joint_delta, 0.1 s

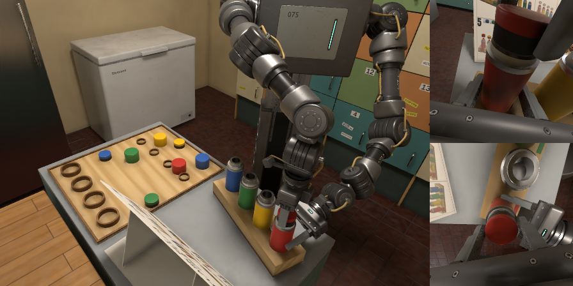R joints 90 -7 -126 48 -61 23 88, 628 -57 949, 0 0 -100, -90 43 0, 61. L joints 35 9 -58 60 -17 1 30, 627 -55 854, 51 -77 -37, -83 -55 0, 60. Torso joints 854. Base. Camera 1185 -211 1550, -82 -7 -57, -11 99 3

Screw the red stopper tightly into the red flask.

R508498478511520515214500 L500500500500500499500490 B500500500
